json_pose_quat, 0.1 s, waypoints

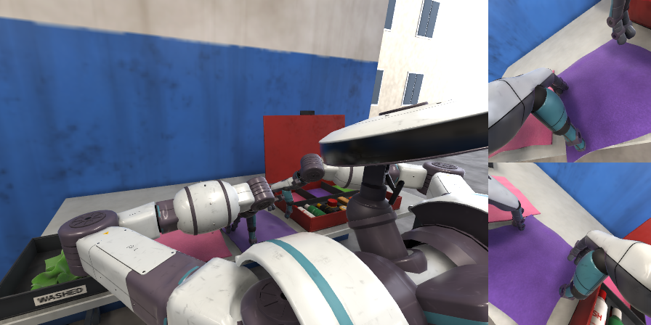R 702 -174 887, 1 2 -100, 94 34 2, 65, tips 21 15 153, 30 101 155, 6 101 155. L 642 25 843, -3 0 -100, -98 -19 2, 119, tips 21 14 152, 30 -133 152, 5 -133 154. Base. Camera -59 343 1361, 87 -40 -28, -41 -91 2
{"right": {"position": [0.702, -0.174, 0.887], "rotation": [0.000, 0.576, 0.817, 0.011], "gripper": 0.065, "thumb": [0.021, 0.015, 0.153], "index": [0.030, 0.101, 0.155], "middle": [0.006, 0.101, 0.155]}, "left": {"position": [0.642, 0.025, 0.843], "rotation": [0.007, 0.772, -0.636, -0.011], "gripper": 0.119, "thumb": [0.021, 0.014, 0.152], "index": [0.030, -0.133, 0.152], "middle": [0.005, -0.133, 0.154]}, "base": [0.000, 0.000, 0.000]}

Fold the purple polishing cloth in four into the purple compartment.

{"right": {"position": [0.702, -0.173, 0.887], "rotation": [0.002, 0.582, 0.813, 0.010], "gripper": 0.066, "thumb": [0.021, 0.016, 0.153], "index": [0.030, 0.102, 0.154], "middle": [0.006, 0.101, 0.154]}, "left": {"position": [0.643, 0.025, 0.839], "rotation": [0.017, 0.772, -0.635, -0.018], "thumb": [0.021, 0.013, 0.152], "index": [0.030, -0.132, 0.152], "middle": [0.006, -0.133, 0.155]}}
